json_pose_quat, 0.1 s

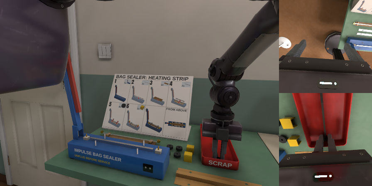R 458 -412 28, 0 0 -100, 4 -100 0, 12. L 494 288 347, 0 0 -100, 0 -100 0, 110. Base. Camera -130 -349 341, 92 33 -18, 34 -94 0
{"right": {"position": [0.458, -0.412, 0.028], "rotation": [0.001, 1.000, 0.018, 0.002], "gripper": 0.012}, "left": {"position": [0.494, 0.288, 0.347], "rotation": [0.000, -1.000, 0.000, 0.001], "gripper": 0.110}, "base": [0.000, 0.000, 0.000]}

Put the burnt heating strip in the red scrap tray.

{"right": {"position": [0.459, -0.413, 0.023], "rotation": [0.001, 1.000, 0.018, 0.003], "gripper": 0.000}}
